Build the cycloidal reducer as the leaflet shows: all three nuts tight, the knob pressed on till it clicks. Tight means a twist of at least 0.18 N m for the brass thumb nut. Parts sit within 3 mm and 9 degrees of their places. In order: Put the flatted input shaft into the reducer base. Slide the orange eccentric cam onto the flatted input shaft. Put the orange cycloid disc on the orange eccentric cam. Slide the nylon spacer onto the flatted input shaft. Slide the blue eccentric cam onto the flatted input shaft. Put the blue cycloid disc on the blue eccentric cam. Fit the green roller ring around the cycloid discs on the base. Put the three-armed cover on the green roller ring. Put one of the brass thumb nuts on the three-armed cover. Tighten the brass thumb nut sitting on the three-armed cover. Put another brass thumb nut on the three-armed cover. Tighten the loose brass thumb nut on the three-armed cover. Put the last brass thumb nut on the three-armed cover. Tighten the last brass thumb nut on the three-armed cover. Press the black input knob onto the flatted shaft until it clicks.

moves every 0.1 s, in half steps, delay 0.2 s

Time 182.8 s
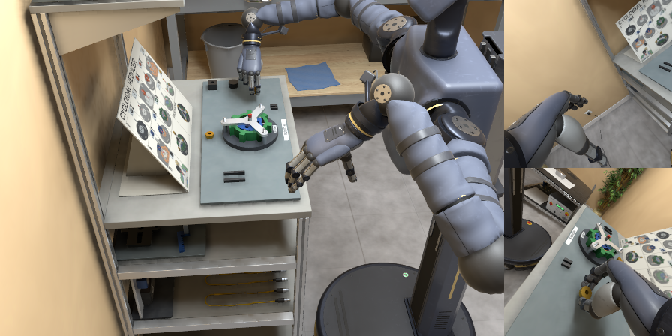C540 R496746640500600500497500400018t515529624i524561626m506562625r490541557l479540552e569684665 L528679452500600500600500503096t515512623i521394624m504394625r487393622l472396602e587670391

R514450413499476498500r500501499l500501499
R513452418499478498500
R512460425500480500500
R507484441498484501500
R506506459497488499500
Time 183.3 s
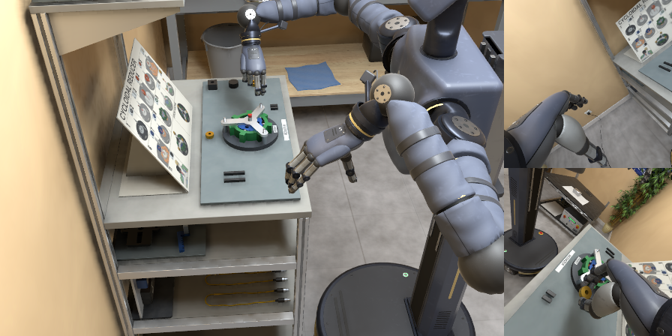C540 R498734620500600501516501401018t515529624i524561626m506562625r490542556l478542551e565682664 L528679452500600500600500503096t515512623i521394624m504394625r487393622l472396602e587670391

R503518480
R502518493
R500512500
hold
hold
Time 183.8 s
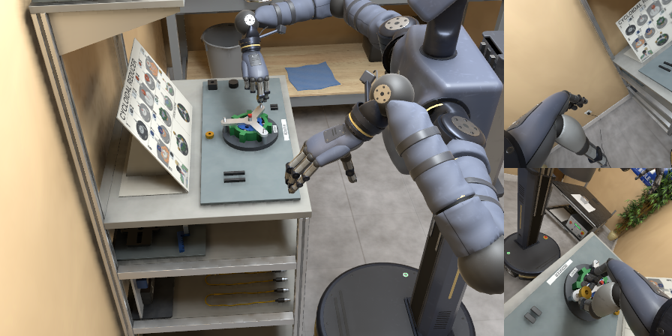C540 R499736612501600500523500403018t515529624i524561626m506562625r490542556l478542551e563684663 L528679452500600500600500503096t515512623i521394624m504394625r487393622l472396602e587670391

hold
hold
R500504500
R500508500501500497500
R500508500
R500504500
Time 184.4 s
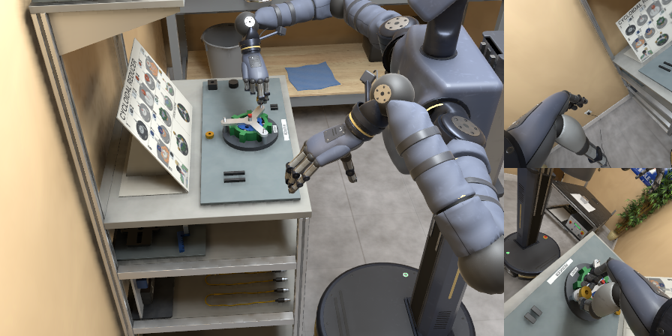C540 R499737613501600500523500403018t515529624i524561626m506562625r490542556l478542551e562684663 L528679452500600500600500503096t515512623i521394624m504394625r487393622l472396602e587670391

R500504500
R502506499
R502508499
R500506500
hold
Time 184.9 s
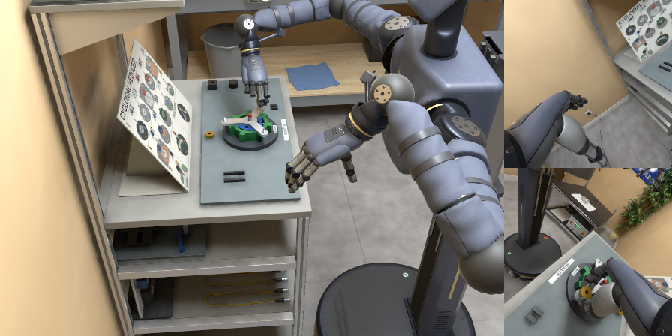C540 R499739612502600500523500403018t515529624i524561626m506562625r490542556l478542551e562685663 L528679452500600500600500503096t515512623i521394624m504394625r487393622l472396602e587670391

R500502500
hold
hold
R500502500
R500506500
R500508500
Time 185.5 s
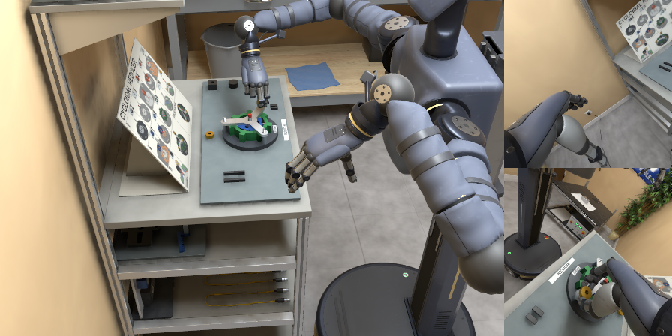C540 R499739612502600500523500403018t515529624i524561626m506562625r490542556l478542551e562685662 L528679452500600500600500503096t515512623i521394624m504394625r487393622l472396602e587670391

R500506500
hold
hold
hold
Rt502511497i499494498m500496499r500501500
Rt501504499i500498499m500499499
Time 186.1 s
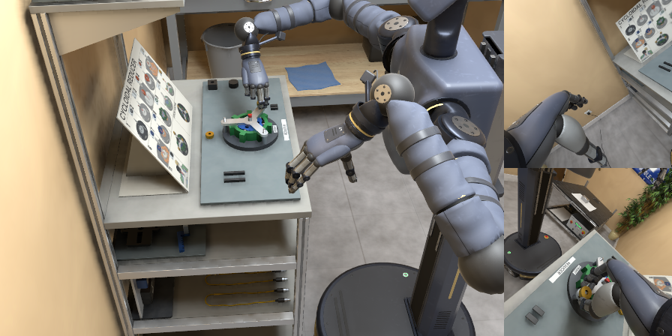C540 R499741612502600500523500403021t515527624i524562626m506564625r490542556l478542551e562685662 L528679452500600500600500503096t515512623i521394624m504394625r487393622l472396602e587670391

Rt500499500i500501500m500501500r500499500
Rt500498500i500502500m500502500r500499500
Rt500497500i500503500m500503500
Rt500496500i500504500m500504500
Ri500507500m500505500r500500503l500499504
Rt500499500r500499503l500499503
Rt500501500i499503500r500499507l501498505
Rl500500503
Rl500501503
